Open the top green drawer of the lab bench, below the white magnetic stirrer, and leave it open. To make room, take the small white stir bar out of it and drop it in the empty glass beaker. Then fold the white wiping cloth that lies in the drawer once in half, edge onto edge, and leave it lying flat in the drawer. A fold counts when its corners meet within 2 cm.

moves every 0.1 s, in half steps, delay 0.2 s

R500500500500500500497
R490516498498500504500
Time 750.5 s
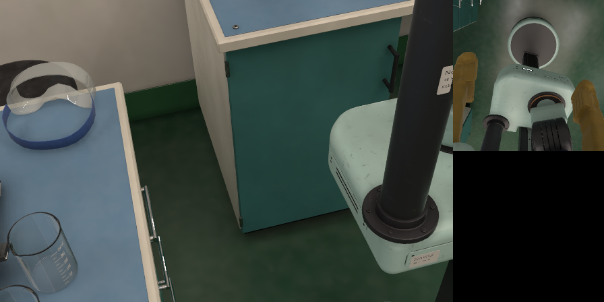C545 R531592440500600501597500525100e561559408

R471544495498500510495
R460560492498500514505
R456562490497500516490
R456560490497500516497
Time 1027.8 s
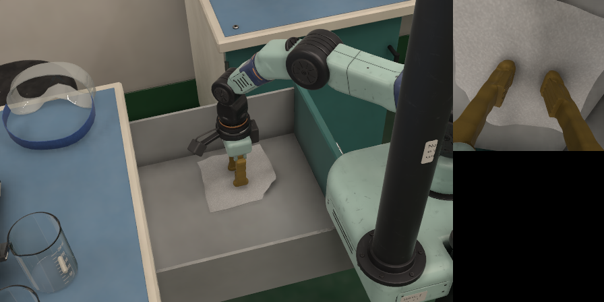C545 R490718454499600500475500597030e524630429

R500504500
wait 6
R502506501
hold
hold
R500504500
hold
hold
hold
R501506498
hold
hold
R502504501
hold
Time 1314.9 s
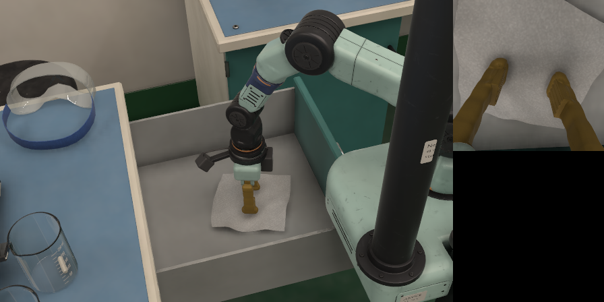C545 R496717436499600500509500600044e523617422

R500502500500498500500
R500502500
R500504500
R498504499
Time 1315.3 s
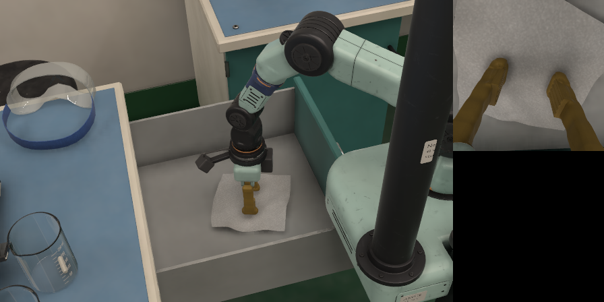C545 R496718436499600500508500600044e523618422

R499504497
R500500500
hold
hold
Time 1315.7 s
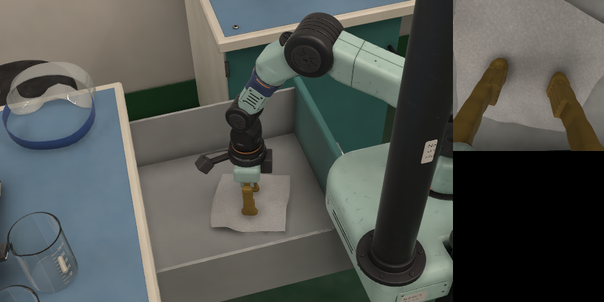C545 R496718436499600500508500600044e523618422

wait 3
R501500498
R501502498
hold
R500504500
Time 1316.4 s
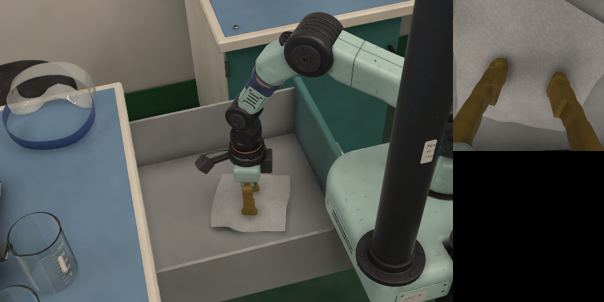C545 R496718436499600500508500600044e523618422

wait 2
R500504500500500500490
R500504500500500500490
R500502500500500500490
hold
R500504500
hold
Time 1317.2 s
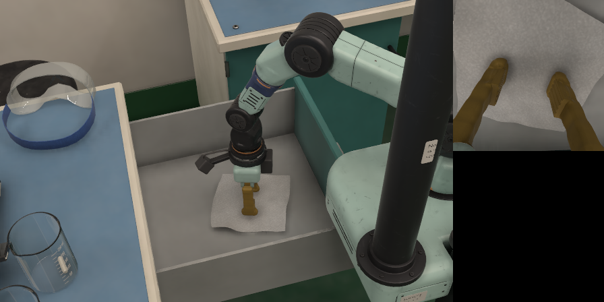C545 R496718436499600500508500600043e523618422

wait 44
R500504500500500500494
hold
hold
hold
hold
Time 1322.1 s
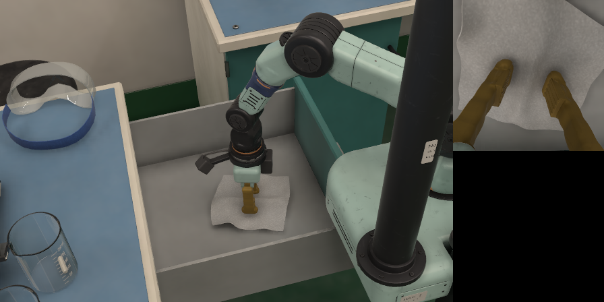C545 R496718436499600500508500600034e523618422

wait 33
R502504501
hold
hold
hold
hold
hold
R500502500
hold
R500504500
hold
hold
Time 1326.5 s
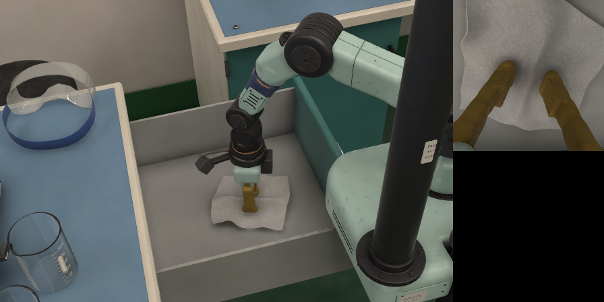C545 R496718436499600500508500600028e523618422

hold
R500502500500500500493
hold
R500504500
R500504500500500500504
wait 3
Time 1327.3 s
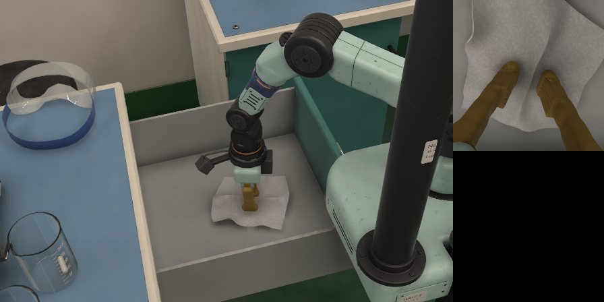C545 R496719436499600500508500600022e523618422

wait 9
R502504501
hold
hold
hold
hold
hold
R500502500
hold
R500504500
hold
hold
